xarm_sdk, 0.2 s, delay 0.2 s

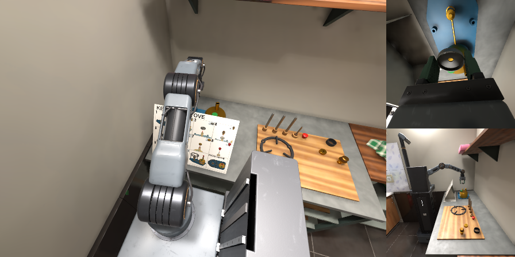R 138 -599 219, 0 0 -100, -4 -100 0, 54. Base. Head -75 52. Camera -40 94 835, 16 -59 -79, -97 -26 0
arm.set_servo_cartesian([137.7, -598.8, 219.4, -179.7, 0.0, -2.2])
arm.set_gripper_position(491)
base.move(0.0, 0.0, 0.0)
head.move(-74.9, 52.1)

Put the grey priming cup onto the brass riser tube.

arm.set_servo_cartesian([167.3, -605.1, 184.4, -179.8, 0.0, -2.1])
arm.set_gripper_position(470)
head.move(-74.8, 52.1)
